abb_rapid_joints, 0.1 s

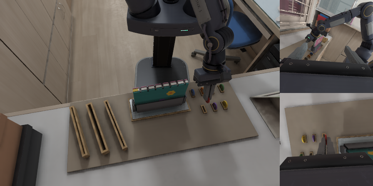R joints -45 67 -19 77 -14 31 35, 557 112 117, 35 7 -93, 20 -98 0, 4. L joints 64 14 -4 113 50 103 48, 294 341 339, 48 -88 -7, -83 -47 31, 110. Torso joints 530. Camera 887 -114 684, -52 -5 -85, -3 100 -4
T_ROB_R: MoveAbsJ [-44.9,67.1,-19.1,76.6,-13.9,30.5,34.6], vmax, fine, tool0;
T_ROB_R: g_MoveTo 3.6;
T_ROB_L: MoveAbsJ [64.5,14.1,-3.5,113.4,50.1,103.2,47.8], vmax, fine, tool0;
T_ROB_L: g_MoveTo 110.0;
Set_torso [529.8];

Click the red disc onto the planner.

T_ROB_R: MoveAbsJ [-44.1,60.3,-18.8,80.5,-14.3,33.2,31.9], vmax, fine, tool0;
T_ROB_R: g_MoveTo 0.0;
